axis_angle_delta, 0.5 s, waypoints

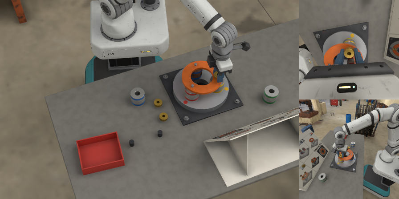R 488 369 105, 0 0 -100, 98 21 0, 30. Camera 1563 77 1559, -56 2 -83, 7 100 -2

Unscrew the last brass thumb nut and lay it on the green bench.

position: -0.1 0.0 0.1; rotation: -0.01 0.00 1.00 63.9; gripper: 0.0
